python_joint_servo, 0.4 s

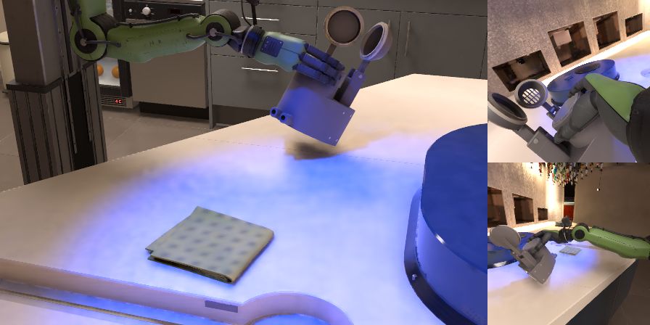R joints 5 4 99 -32 65, 620 -162 1084, 68 51 -53, 67 -72 17, 82, tips 14 -3 125, 21 91 127, 2 96 126, -13 95 122. Torso joints 910. Camera 831 -1431 1506, -26 86 -45, 96 28 -1
arm.servo_j([0.088, 0.069, 1.726, -0.566, 1.138])
arm.gripper.move(0.082)
arm.move_thumb(0.014, -0.003, 0.125)
arm.move_index(0.021, 0.091, 0.127)
arm.move_middle(0.002, 0.096, 0.126)
arm.move_ring(-0.013, 0.095, 0.122)
torso.move(0.910)

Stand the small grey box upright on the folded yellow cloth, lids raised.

arm.servo_j([0.082, 0.157, 1.809, -0.652, 1.232])
arm.gripper.move(0.067)
arm.move_thumb(0.016, 0.020, 0.127)
arm.move_index(0.020, 0.089, 0.128)
arm.move_middle(0.004, 0.082, 0.125)
arm.move_ring(-0.012, 0.086, 0.123)
